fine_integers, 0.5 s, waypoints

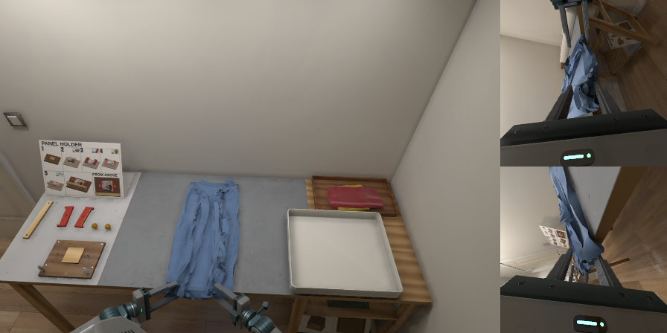R 507 -93 19, 62 74 -27, -41 1 -91, 54. L 507 89 18, 60 -75 -27, -41 0 -91, 54. Base. Camera -84 -234 1349, 71 2 -70, 4 -100 2
50681,-9269,1888,-16115,9076,-2653,5413,50711,8851,1840,-11308,20633,-17470,5364,0,0,0

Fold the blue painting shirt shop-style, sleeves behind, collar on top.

50048,-9244,1816,-16266,9010,-2645,3413,50279,8924,1646,-11182,20567,-17494,3364,-9,-7,-4
